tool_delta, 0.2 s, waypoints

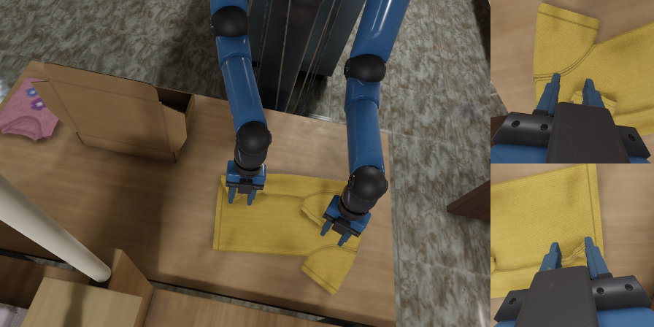R 69 831 363, -4 98 -22, -100 -4 5, 40. L 314 832 268, -3 98 -19, -83 8 55, 39. Base. Camera 901, 8 87 49, 100 -10 0

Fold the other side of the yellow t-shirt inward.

R502500502500500500500 L502499503500500500500 B515499500
